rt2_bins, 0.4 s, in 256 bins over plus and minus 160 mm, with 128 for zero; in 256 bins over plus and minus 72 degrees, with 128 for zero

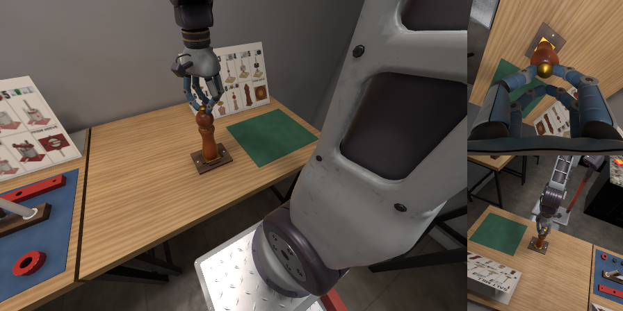R 706 25 231, 0 0 -100, 80 60 0, 19, tips 19 -17 146, 18 18 146, -18 6 143, -18 -5 142. Camera 299 153 483, 57 -31 -76, -48 -88 0

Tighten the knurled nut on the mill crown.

0 124 126 128 128 128 99 247 128 128 128 128 128 128 128 128 128 128 128 128
